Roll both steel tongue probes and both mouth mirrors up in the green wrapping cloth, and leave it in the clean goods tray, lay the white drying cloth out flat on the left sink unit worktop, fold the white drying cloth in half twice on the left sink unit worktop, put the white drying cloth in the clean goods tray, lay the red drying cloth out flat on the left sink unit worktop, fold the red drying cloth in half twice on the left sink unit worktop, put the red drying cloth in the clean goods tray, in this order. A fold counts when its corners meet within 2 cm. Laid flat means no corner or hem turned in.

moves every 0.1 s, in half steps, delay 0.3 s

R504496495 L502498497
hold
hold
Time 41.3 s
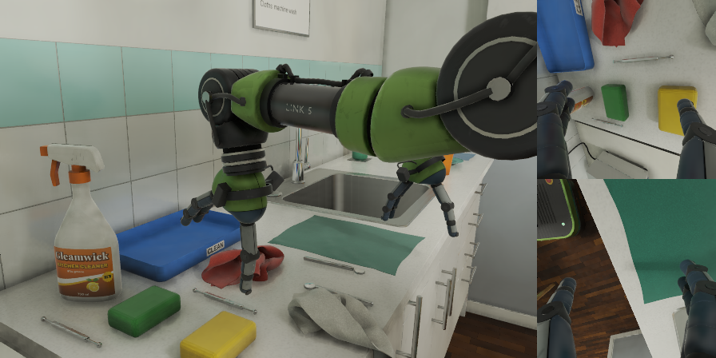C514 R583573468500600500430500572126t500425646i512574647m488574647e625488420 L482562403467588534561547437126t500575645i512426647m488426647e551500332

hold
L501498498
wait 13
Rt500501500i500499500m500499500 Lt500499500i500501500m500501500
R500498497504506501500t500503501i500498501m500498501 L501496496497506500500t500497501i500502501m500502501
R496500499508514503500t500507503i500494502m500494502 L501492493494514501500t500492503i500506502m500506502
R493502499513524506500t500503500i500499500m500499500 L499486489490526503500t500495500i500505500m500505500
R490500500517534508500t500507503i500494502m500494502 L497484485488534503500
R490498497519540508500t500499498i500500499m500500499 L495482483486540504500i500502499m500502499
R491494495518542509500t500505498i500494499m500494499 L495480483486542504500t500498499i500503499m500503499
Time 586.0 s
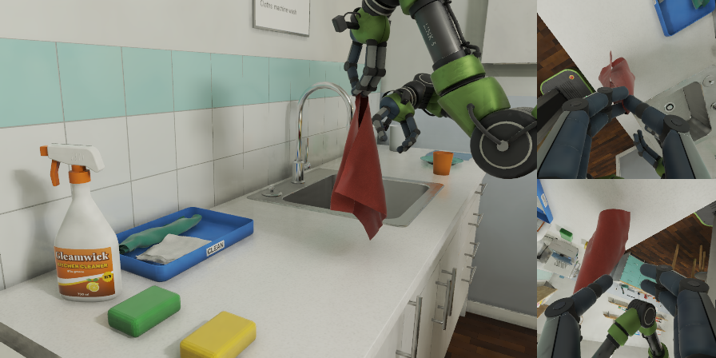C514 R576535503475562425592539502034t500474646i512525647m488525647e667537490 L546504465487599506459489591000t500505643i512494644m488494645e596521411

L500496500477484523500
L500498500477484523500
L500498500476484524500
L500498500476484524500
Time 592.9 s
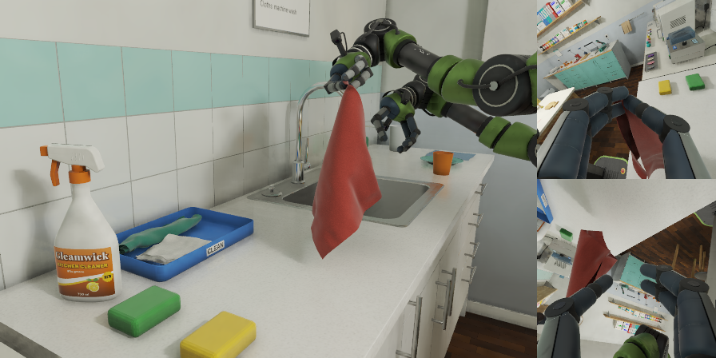C514 R576535503475561425592539502034t500474646i512525647m488525647e667537490 L539501461477527406420549534000t500505643i512494644m488494645e607501434

hold
hold
hold
hold
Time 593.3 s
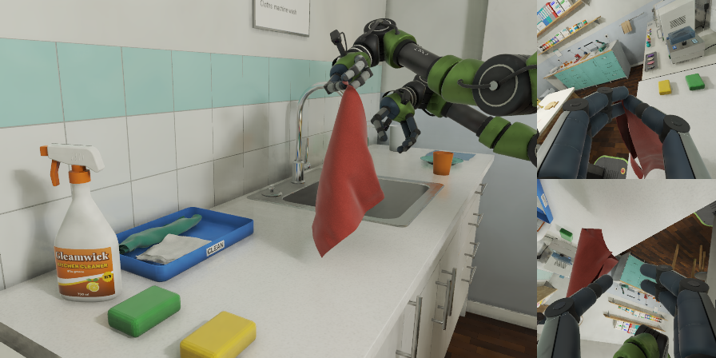C514 R576535503475561425592539502034t500474646i512525647m488525647e667537490 L539501461477527406420549534000t500505643i512494644m488494645e607501434

hold
hold
hold
hold
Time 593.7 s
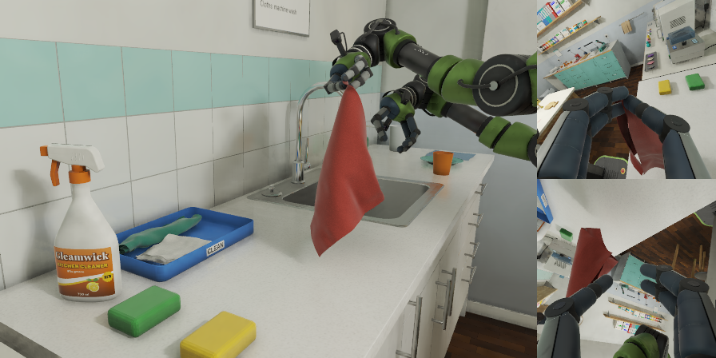C514 R576535503475561425592539502034t500474646i512525647m488525647e667537490 L539501461477527406420549534000t500505643i512494644m488494645e607501434

hold
hold
hold
hold
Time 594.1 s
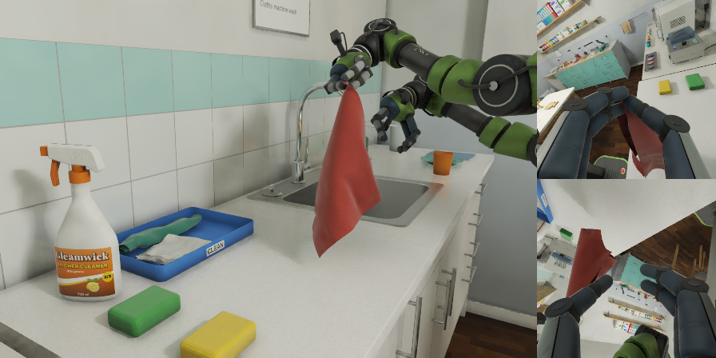C514 R576535503475561425592539502034t500474646i512525647m488525647e667537490 L539501461477527406420549534000t500505643i512494644m488494645e607501434

hold
hold
hold
hold
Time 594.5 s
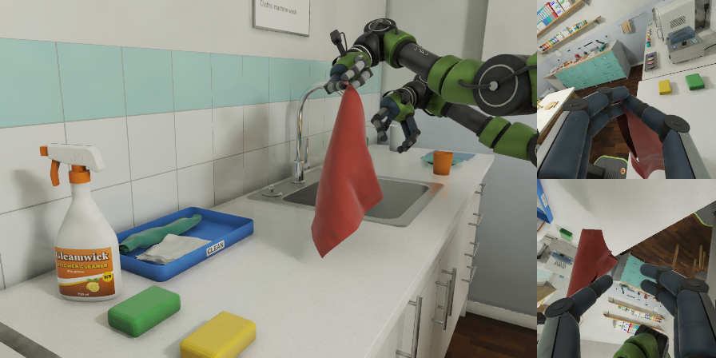C514 R576535503475561425592539502034t500474646i512525647m488525647e667537490 L539501461477527406420549534000t500505643i512494644m488494645e607501434

hold
hold
hold
hold
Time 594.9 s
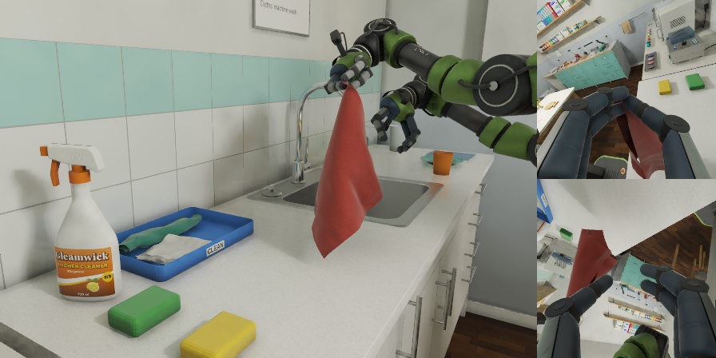C514 R576535503475561425592539502034t500474646i512525647m488525647e667537490 L539501461477527406420549534000t500505643i512494644m488494645e607501434

hold
hold
hold
hold
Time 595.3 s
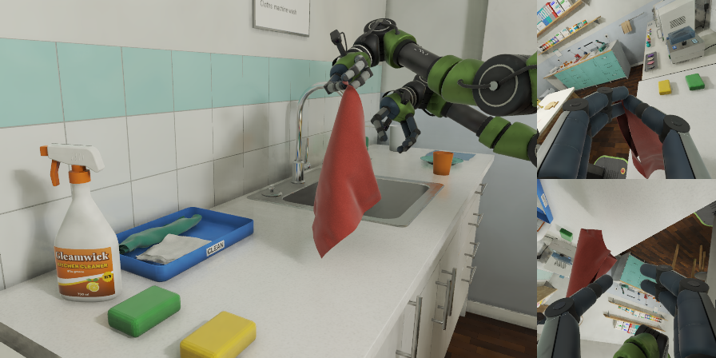C514 R576535503475561425592539502034t500474646i512525647m488525647e667537490 L539501461477527406420549534000t500505643i512494644m488494645e607501434

hold
hold
hold
hold
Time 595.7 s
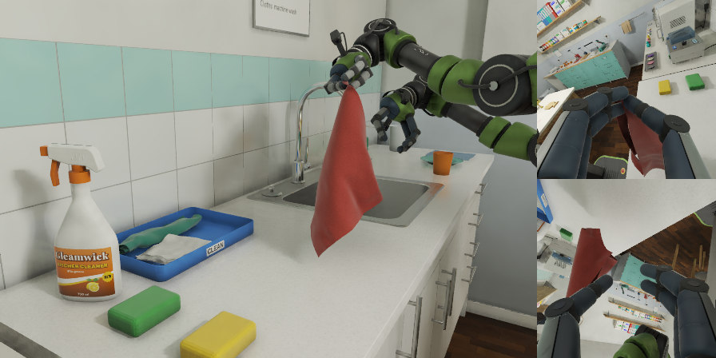C514 R576535503475561425592539502034t500474646i512525647m488525647e667537490 L539501461477527406420549534000t500505643i512494644m488494645e607501434

R500508503510498510500t500501500m500499500
R498516509522498520500t500505499i500497499m500497499
R491524508532498528500t500504500i500497500m500496500
R486528504538496533500t500504500i500495500m500496500
R479532501542494533500t500501500i500499500m500499500
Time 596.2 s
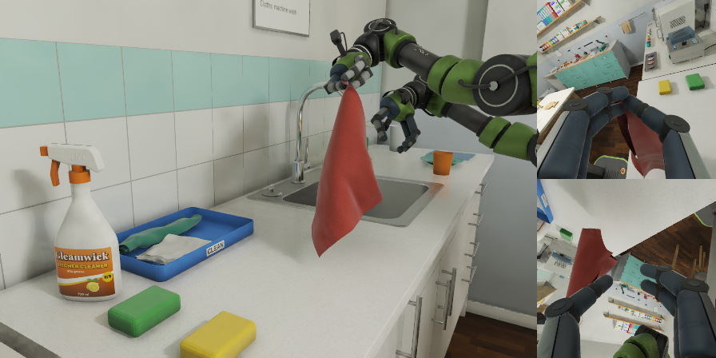C514 R576536503474563427591542503034t500474646i512525647m488525647e667537489 L539501461477527406420549534000t500505643i512494644m488494645e607501434

R475536503548494533500t500505498i500496499m500496499
R473542509555496531500t500501500i500499500m500499500
R472544516562496528500t500504499i500497499m500497499
R473546522567496528500t500505499i500496499m500496499
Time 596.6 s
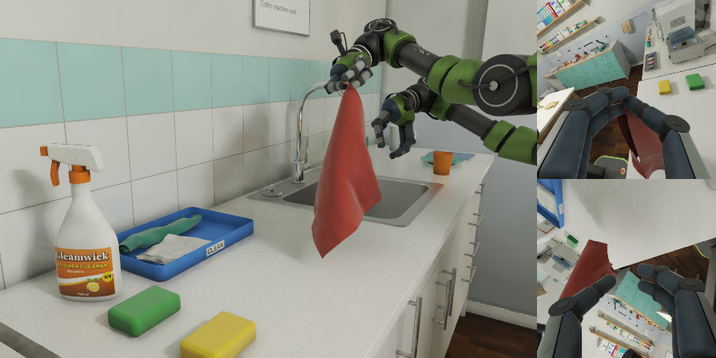C514 R573541505464572440582555516026t500478645i512522646m488521646e669540486 L539501461477527406420549534000t500505643i512494644m488494645e607501434

R475544526570496527500t500498501i500500501m500500501
R476538530575494528500i500501501
R476534530579492526500
R478524531581490526500m500501500
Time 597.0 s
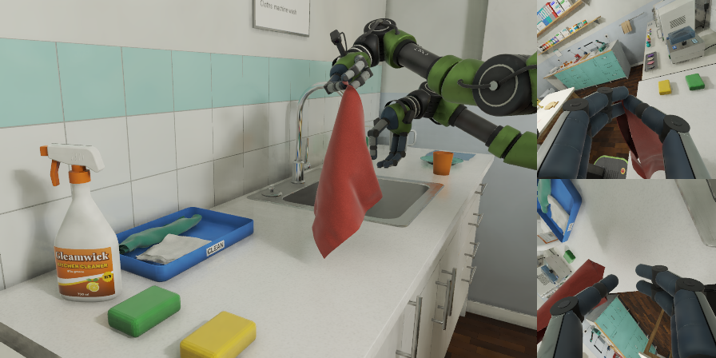C514 R568549509453581466572558538018t500483644i512518645m488518645e671543482 L539501461477527406420549534000t500505643i512494644m488494645e607501434

R479518529585488524500
R480508528588486524500
R483502528589484522500
R485490522594482520500
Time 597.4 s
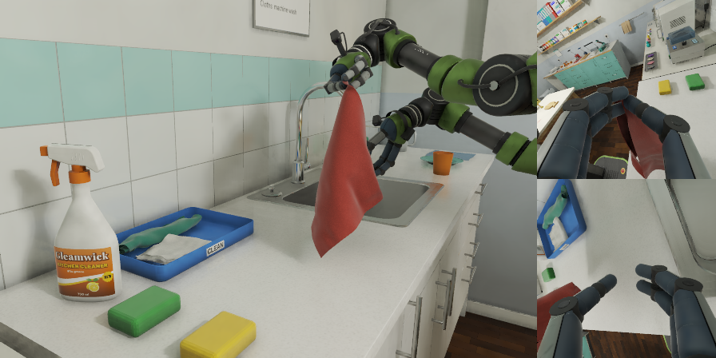C514 R564554515442581500562545564024t500479646i512520646m488520647e674546477 L539501461477527406420549534000t500505643i512494644m488494645e607501434

R488484516595480519500
R488474509597478516500
R490470500598476514500
R492464491600474513500
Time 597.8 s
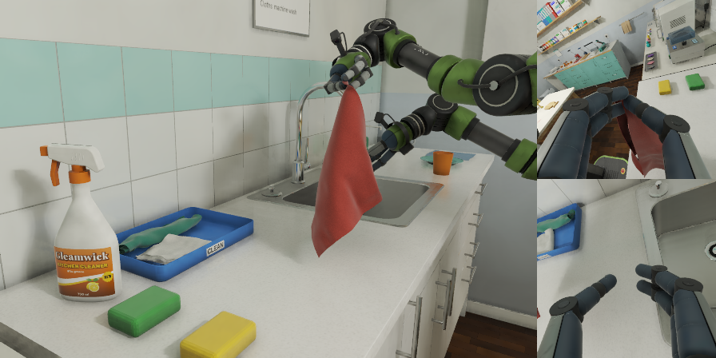C514 R561554521431565532552513584024t500479646i512520646m488520647e678548472 L539501461477527406420549534000t500505643i512494644m488494645e607501434

R493460479603472512500
R495458471603470508500
R497456459605468506500
R498458450604468503500
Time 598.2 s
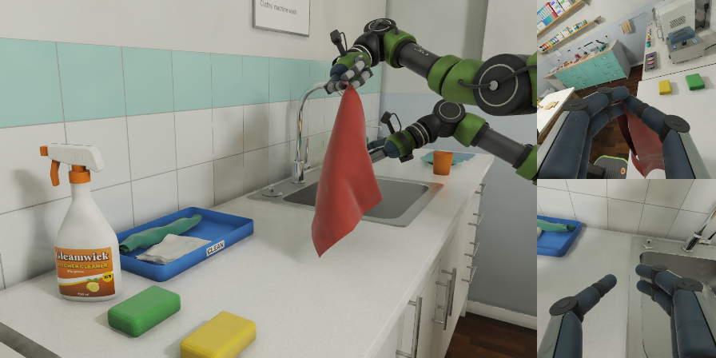C514 R559549522422536551541468586024t500479646i512520646m488520647e682551467 L539501461477527406420549534000t500505643i512494644m488494645e607501434

R502462440604466501500
R503466431605466499500
R504472424605466496500
R505478420603466495500
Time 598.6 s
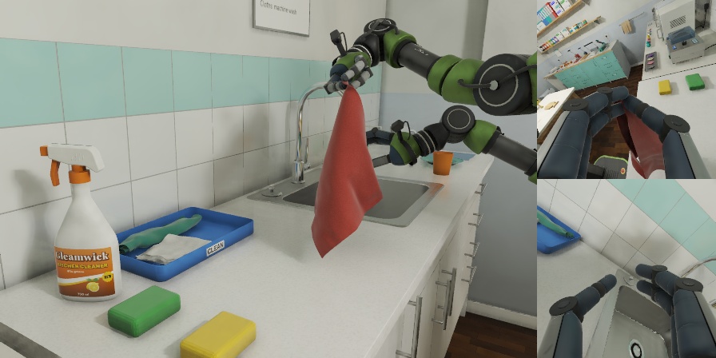C514 R558542516412504547529425560024t500479646i512520646m488520647e687553462 L539501461477527406420549534000t500505643i512494644m488494645e607501434

R507486417603466492500
R510494416601466491500
R513502416601466488500
R515510420600468487500
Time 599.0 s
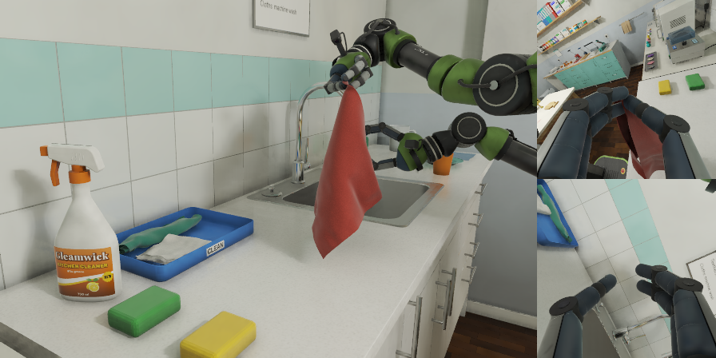C514 R558537503405485526519403512024t500479646i512520646m488520647e692554459 L539501461477527406420549534000t500505643i512494644m488494645e606501434

R516516421598468486500
R519522428595470486500
R521526432594470485500
R522530441591472485500
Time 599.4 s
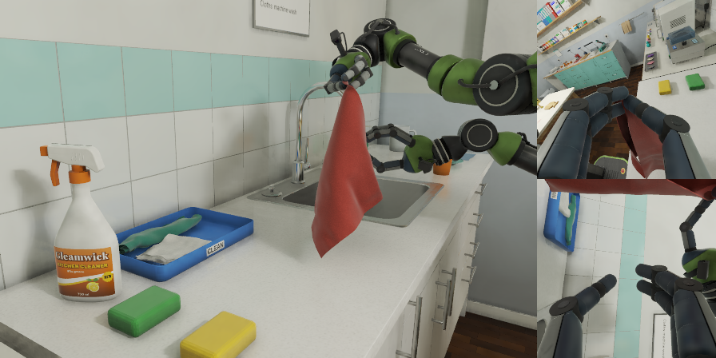C514 R560537490401485498515409460024t500479646i512520646m488520647e696555456 L539501461477527406420549534000t500505643i512494644m488494645e606501434

R521532445589474484500
R518532455586476484500
R513530462582478483500
R508526471578480485500
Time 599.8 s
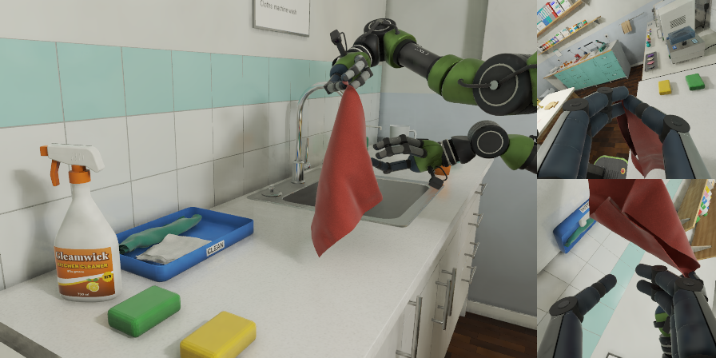C514 R563542479403501477517439422024t500479646i512520646m488520647e700555454 L539501461477527406420549534000t500505643i512494644m488494645e606501434

R506526477575480486500
R504522482572482486500
R504520485566484488500
R501510486552488493500
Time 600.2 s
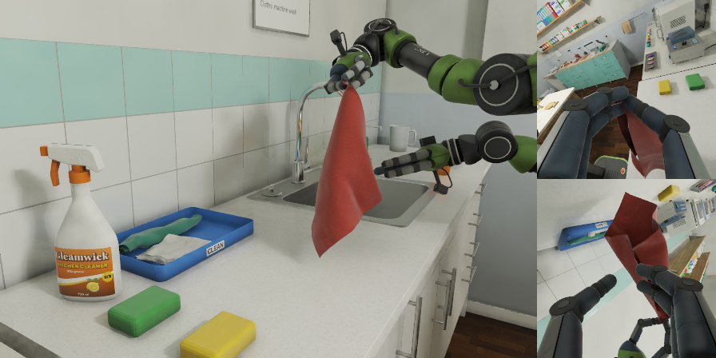C514 R565548472407523471524478406024t500479646i512520646m488520647e702555453 L539501461477527406420549534000t500505643i512494644m488494645e606501434

R499500482537492499500
R496490476520492503500
R495488471511492506500
R496490476
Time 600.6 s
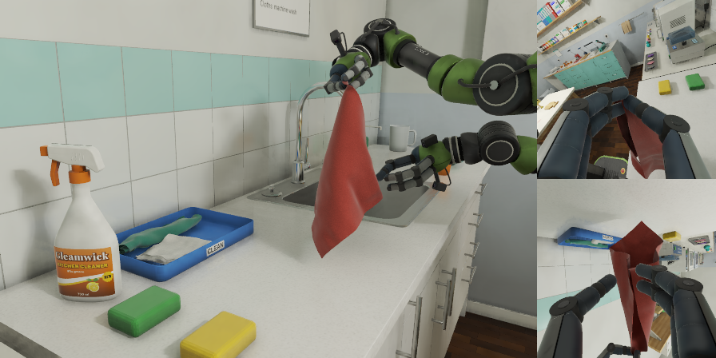C514 R565551470412539474532509406024t500479646i512520646m488520647e702555453 L539501461477527406420549534000t500505643i512494644m488494645e606501434

L502498497
hold
hold
hold
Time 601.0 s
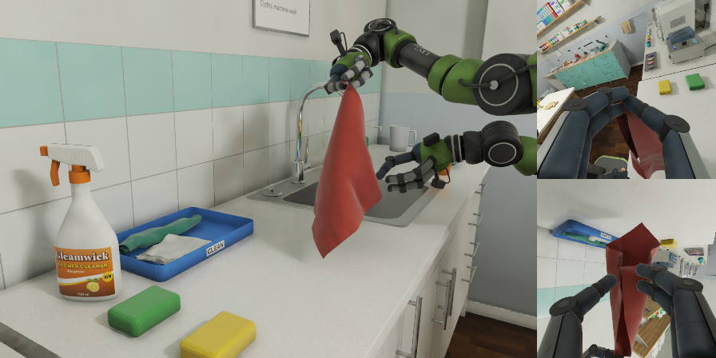C514 R564550467412539473535517408024t500479646i512520646m488520647e702555453 L539501461477527406420549534000t500505643i512494644m488494645e606501434

hold
hold
hold
hold
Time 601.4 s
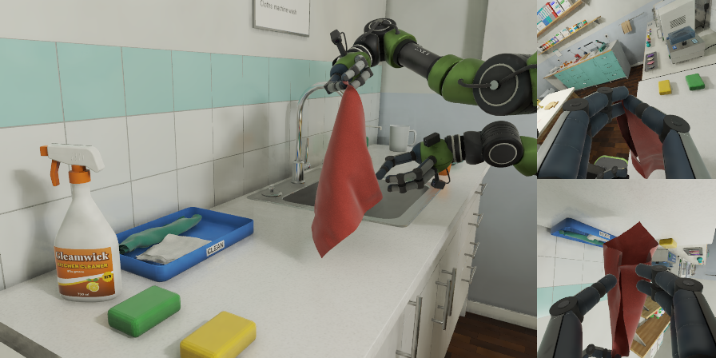C514 R564550466412538473535517408024t500479646i512520646m488520647e702555453 L539501461477527406420549534000t500505643i512494644m488494645e607501434

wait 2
R494500498
R488502499
R478506498
R471508498
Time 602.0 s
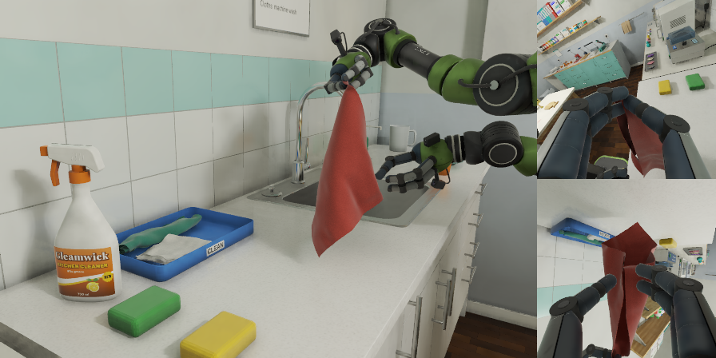C514 R564550466412538473535517408024t500479646i512520646m488520647e701555453 L539501461477527406420549534000t500505643i512494644m488494645e607501434

R469508494
R471510492
R473510492
R475510490
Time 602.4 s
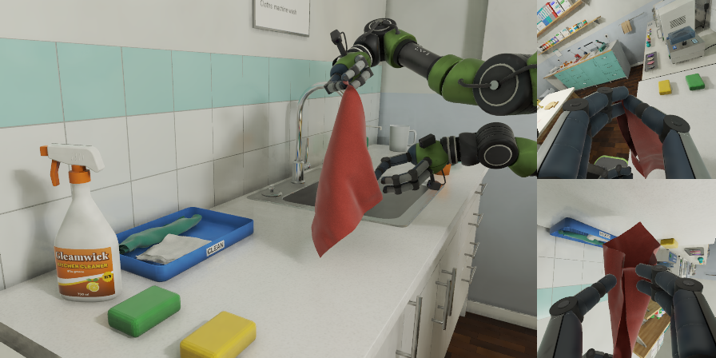C514 R560551466412538473535517408024t500479646i512520646m488520647e698555453 L539501461477527406420549534000t500505643i512494644m488494645e607501434

R475510490
R476508489
R479508491
R485506493
